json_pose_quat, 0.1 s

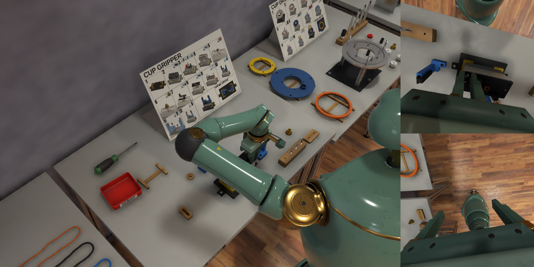R 329 -360 233, 0 0 -100, -77 -64 0, 110. L 408 209 98, 0 0 -100, -51 86 0, 14. Base. Camera -324 598 1184, 62 -17 -76, -26 -97 0
{"right": {"position": [0.329, -0.360, 0.233], "rotation": [0.000, 0.906, -0.422, -0.003], "gripper": 0.110}, "left": {"position": [0.408, 0.209, 0.098], "rotation": [0.001, 0.262, -0.965, 0.000], "gripper": 0.014}, "base": [0.000, 0.000, 0.000]}

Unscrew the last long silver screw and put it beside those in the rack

{"right": {"position": [0.330, -0.360, 0.233]}, "left": {"position": [0.408, 0.209, 0.097], "rotation": [0.001, 0.087, -0.996, 0.000]}}
